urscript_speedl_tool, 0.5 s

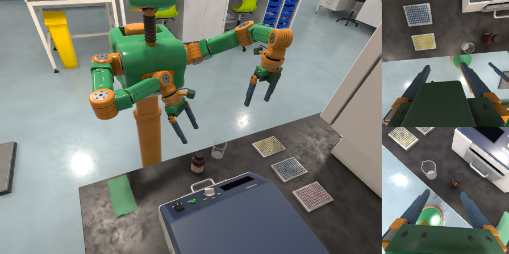R 41 600 575, 47 84 -26, -47 -1 -88, 80. L 279 476 640, -1 100 0, -91 -1 -41, 80. Camera 735, 5 70 71, 100 -7 0

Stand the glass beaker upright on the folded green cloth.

speedl(in_tool([0.072, -0.099, 0.122, 0.15, 0.18, -0.24]), a=5) # right
rq_move(1) # right
speedl(in_tool([0.001, -0.003, -0.001, 0.00, -0.02, 0.00]), a=5) # left
rq_move(0) # left
